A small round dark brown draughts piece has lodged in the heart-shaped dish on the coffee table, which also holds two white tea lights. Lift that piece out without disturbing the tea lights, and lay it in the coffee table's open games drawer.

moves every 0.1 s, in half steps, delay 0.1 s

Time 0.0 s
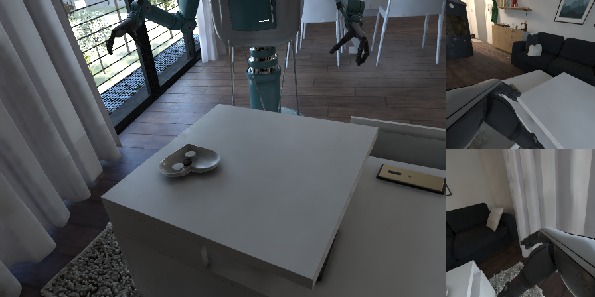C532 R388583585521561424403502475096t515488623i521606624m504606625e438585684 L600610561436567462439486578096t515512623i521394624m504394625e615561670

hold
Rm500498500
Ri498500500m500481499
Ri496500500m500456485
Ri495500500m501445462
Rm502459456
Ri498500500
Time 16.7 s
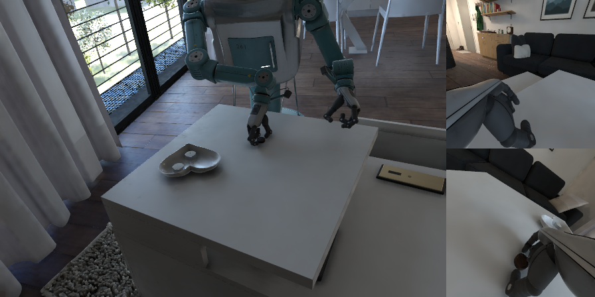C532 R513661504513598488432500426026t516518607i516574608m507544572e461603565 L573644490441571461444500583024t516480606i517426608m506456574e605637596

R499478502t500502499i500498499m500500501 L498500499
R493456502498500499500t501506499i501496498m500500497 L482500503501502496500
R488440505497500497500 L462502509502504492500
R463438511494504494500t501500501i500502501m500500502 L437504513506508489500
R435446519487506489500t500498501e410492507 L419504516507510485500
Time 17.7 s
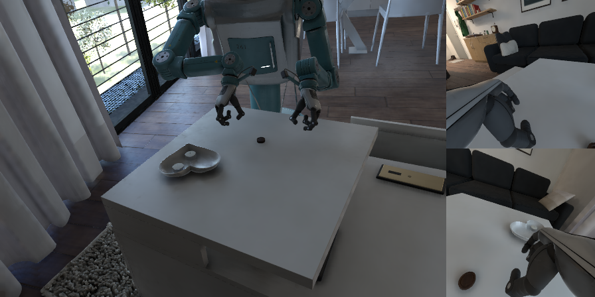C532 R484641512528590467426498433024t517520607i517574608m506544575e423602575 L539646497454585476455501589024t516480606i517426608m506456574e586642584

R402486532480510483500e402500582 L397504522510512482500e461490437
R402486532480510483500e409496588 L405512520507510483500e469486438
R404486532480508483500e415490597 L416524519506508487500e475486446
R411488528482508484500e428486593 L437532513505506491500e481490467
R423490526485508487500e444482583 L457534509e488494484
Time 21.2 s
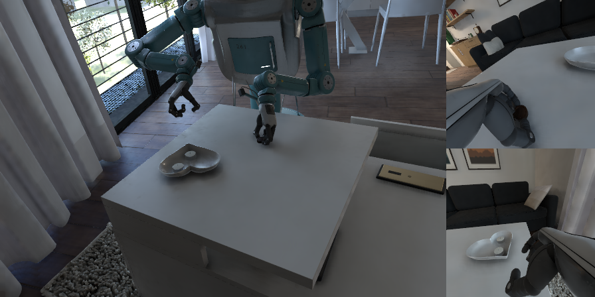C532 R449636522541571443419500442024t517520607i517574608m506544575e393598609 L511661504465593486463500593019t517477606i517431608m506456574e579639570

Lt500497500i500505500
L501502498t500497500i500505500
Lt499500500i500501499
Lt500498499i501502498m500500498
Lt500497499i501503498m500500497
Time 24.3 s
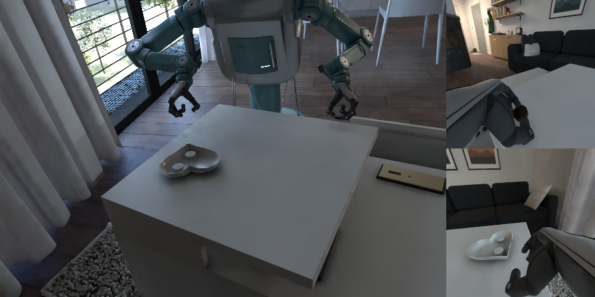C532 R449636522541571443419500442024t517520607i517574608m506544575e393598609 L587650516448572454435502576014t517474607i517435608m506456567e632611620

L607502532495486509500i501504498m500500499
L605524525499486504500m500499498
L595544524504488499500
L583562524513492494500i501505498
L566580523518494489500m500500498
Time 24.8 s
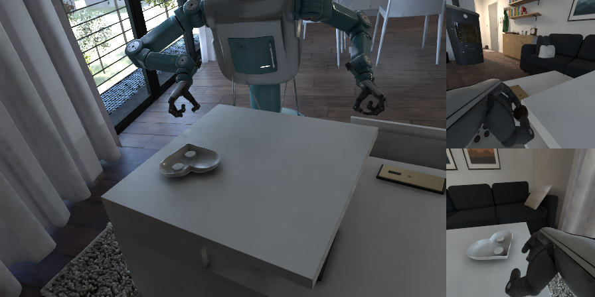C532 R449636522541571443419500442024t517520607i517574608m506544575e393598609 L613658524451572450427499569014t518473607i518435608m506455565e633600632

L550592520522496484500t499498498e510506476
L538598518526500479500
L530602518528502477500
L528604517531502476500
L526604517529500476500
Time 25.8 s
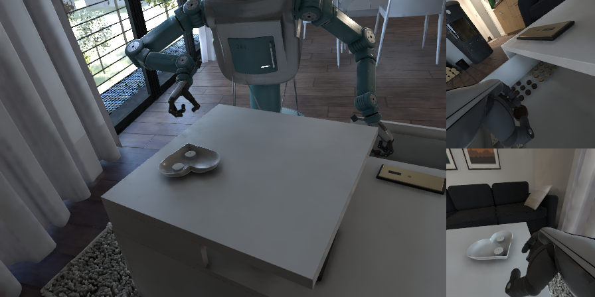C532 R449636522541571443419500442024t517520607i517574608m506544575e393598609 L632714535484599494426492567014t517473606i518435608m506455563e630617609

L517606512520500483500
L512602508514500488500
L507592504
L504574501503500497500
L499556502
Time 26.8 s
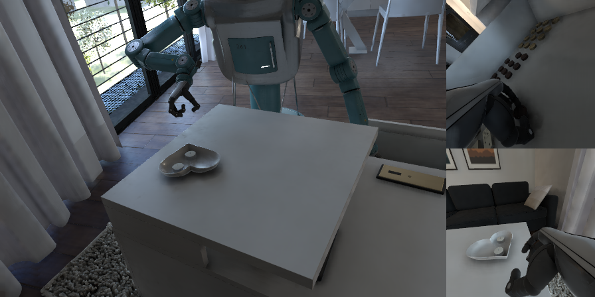C532 R449636522541571443419500442024t517520607i517574608m506544575e393598609 L635745538493600506426491567014t518474606i518435608m506455563e608635590

hold
Lm500501503
L500502500
L501506498
L503508499
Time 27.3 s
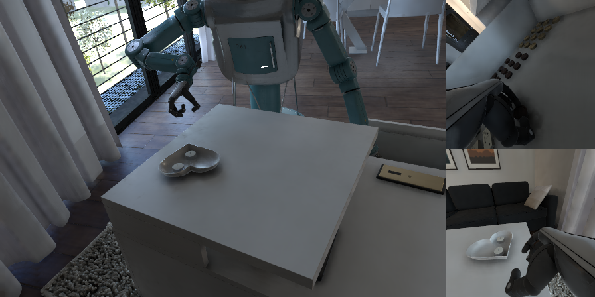C532 R449636522541571443419500442024t517520607i517574608m506544575e393598609 L635746537493600506426491567014t518474606i517435608m506457567e607636589

L502508501
L502508501
L500510500
L501510496499500497500
L499498502500500500500
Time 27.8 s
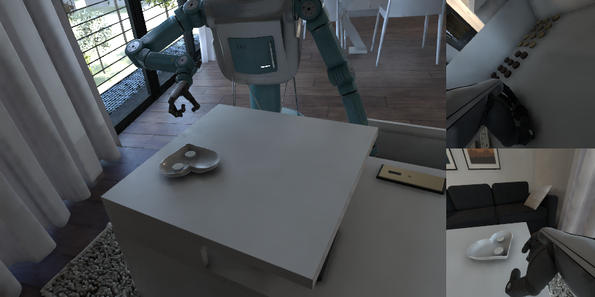C532 R449635522541571443419500442024t517520607i517574608m506544575e393598609 L636748537494600505426492567014t518475606i518436607m506457567e603637584

L497498503
hold
hold
L500500500
hold
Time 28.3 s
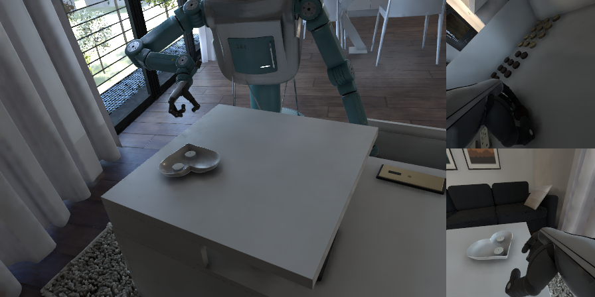C532 R449636522541571443419500442024t517520607i517574608m506544575e393598609 L635747538493600506426491567014t518474606i518435608m506457567e604636586

Li500502499
Lt500499500i500501500
Lt500501500i500499500
Lt500502500i500498500
Lt500503501i500497500
Lt500503501i500497500
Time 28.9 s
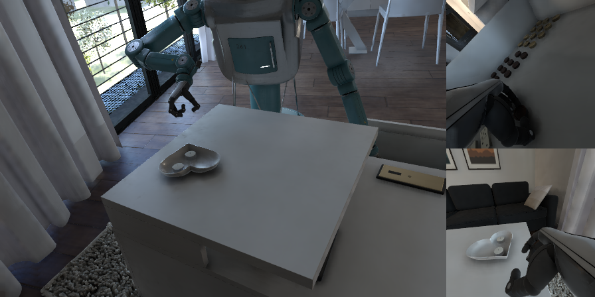C532 R449636522541571443419500442024t517520607i517574608m506544575e393598609 L635747538493600506426491567016t518476606i517434608m506457567e605636586

Lt498507501i498490500m500500502
Lt498505500i498489500m500500504
Li498489499m500500505
Lm500500504
L500496500m500500503
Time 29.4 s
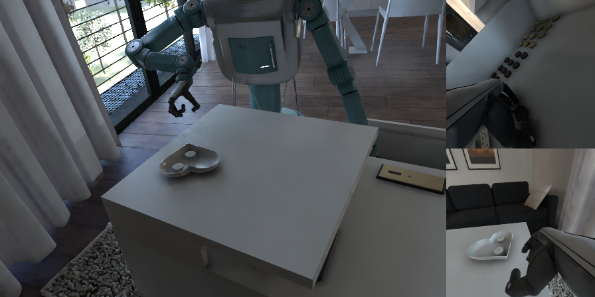C532 R449636522541571443419500442024t517520607i517574608m506544575e393598609 L635747538493600506426491567028t516482607i516422607m506457572e605636586

L500484500i499498501
L500466500i500502501
L500444500i500504501
L498426499497502497500
L496408501492502491500i500503500e557458571
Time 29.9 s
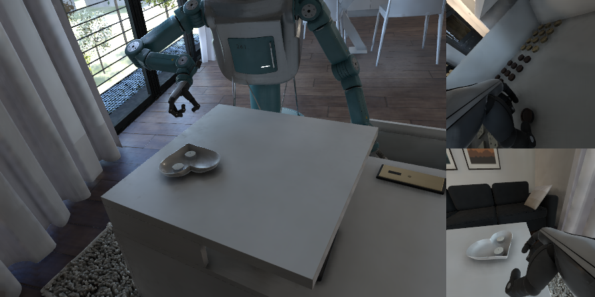C532 R449636522541571443419500442024t517520607i517574608m506544575e393598609 L635738537494600506426492567028t516482607i516422608m506457574e616631599

L494400500486500485500e545460571
L494400500479500479500
L494410498476500476500
L494422498475500473500
L494432498473500473500
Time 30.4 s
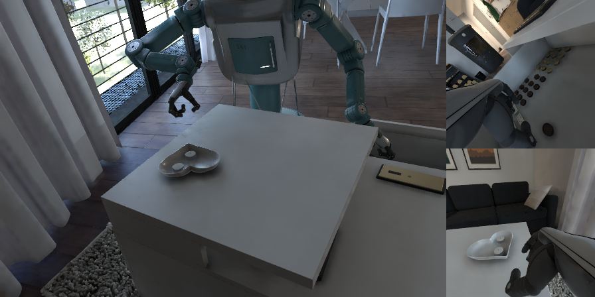C532 R449636522541571443419500442024t517520607i517574608m506544575e393598609 L634713537511599490427515567027t516482607i516424608m506457574e620624617

L496440499473500473500
L497448497474500471500e471508533
L497452497474500471500e471510524
L494454498473500473500e472510521
L494454498473500473500
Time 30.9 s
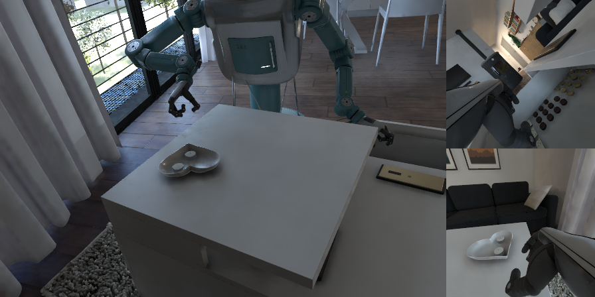C532 R449636522541571443419500442024t517520607i517574608m506544575e393598609 L634697536536588468435548559027t516482607i516424608m506457574e613626626

L495458496473500473500
L494462498477500474500
L494468498481500479500
L496476499486502485500
L499486497490502491500
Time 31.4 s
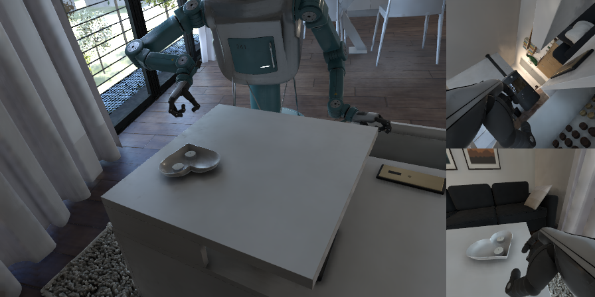C532 R449636522541571443419500442024t517520607i517574608m506544575e393598609 L633686535553570452448571547027t516482607i516424608m506457574e609628627

L498494499495500494500
hold
hold
hold
hold
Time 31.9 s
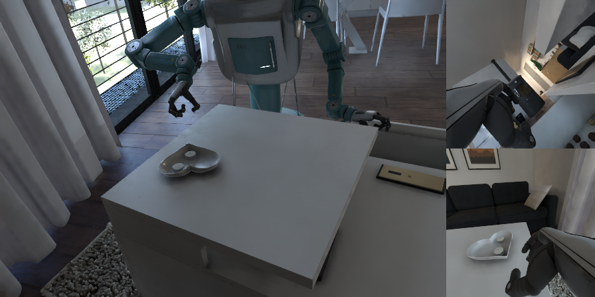C532 R449636522541571443419500442024t517520607i517574608m506544575e393598609 L633684534555567450451575545027t516482607i516424608m506457574e608628627

hold
hold
hold
hold
hold
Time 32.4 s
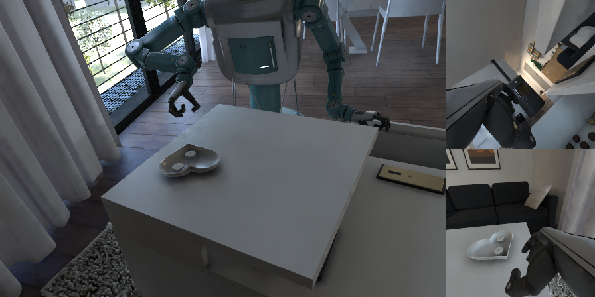C532 R449636522541571443419500442024t517520607i517574608m506544575e393598609 L633684534555567450451575545027t516482607i516424608m506457574e608628627

done
